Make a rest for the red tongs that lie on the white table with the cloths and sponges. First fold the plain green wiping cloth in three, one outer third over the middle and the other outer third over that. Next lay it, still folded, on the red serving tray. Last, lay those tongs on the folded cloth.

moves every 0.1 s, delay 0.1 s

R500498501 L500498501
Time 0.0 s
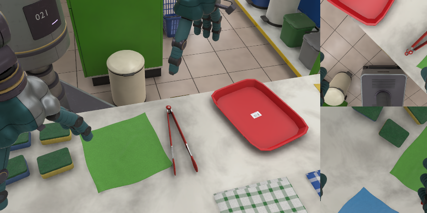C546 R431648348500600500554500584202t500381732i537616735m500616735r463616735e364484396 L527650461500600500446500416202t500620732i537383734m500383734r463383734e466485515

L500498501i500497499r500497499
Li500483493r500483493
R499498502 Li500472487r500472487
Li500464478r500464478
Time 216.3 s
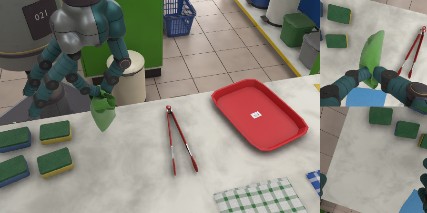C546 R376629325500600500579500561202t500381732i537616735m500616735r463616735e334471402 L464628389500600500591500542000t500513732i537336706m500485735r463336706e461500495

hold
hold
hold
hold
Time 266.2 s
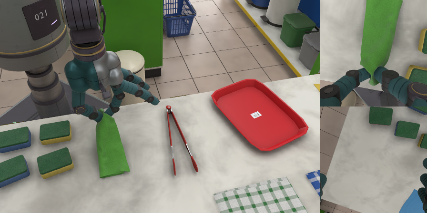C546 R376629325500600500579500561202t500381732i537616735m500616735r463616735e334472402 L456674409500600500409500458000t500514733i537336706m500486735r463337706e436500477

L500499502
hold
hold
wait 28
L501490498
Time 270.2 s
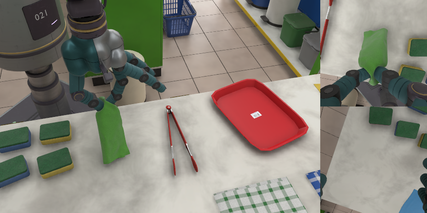C546 R376629325500600500579500561202t500381732i537616735m500616735r463616735e334472402 L461651400500600500409500458000t500514733i537336706m500486735r463337706e436492482

L524459493
L531466497
L538474501
L544485506
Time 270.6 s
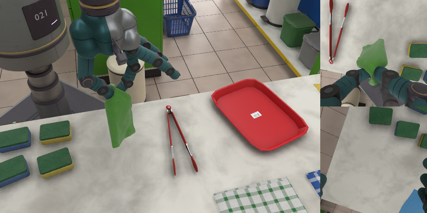C546 R376629325500600500579500561202t500381732i537616735m500616735r463616735e334471402 L472636397500600500409500458000t500514733i537336706m500486735r463337706e438488486

L547493510500499500500
L547498512
L547498512
L546497511
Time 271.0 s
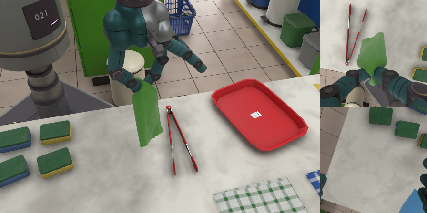C546 R376629325500600500579500561202t500381732i537616735m500616735r463616735e334471402 L490634400499600501409500458000t500514733i537336706m500486735r463337706e447492489

L546498511499499500500
L546499512
L547499512
L547498511500499499500
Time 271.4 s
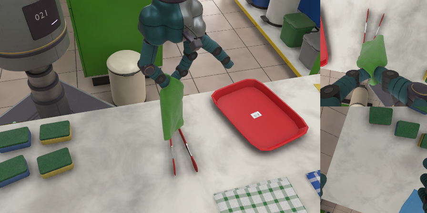C546 R376629325500600500579500561202t500381732i537616735m500616735r463616735e334471402 L509633404499600500410499457000t500514733i537336706m500486735r463337706e456498492

L546497511
L545498511
L546498512499499498500
L546499512
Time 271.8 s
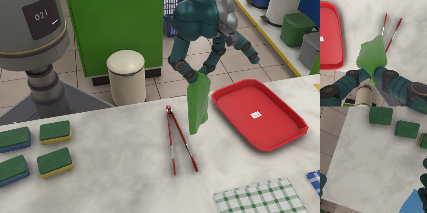C546 R376629325500600500579500561202t500381732i537616735m500616735r463616735e334471402 L527633408499600501410499456000t500514733i537336706m500486735r463337706e464507493

L546498511
L542498511
L539499510500499499500
L538499510498499498500
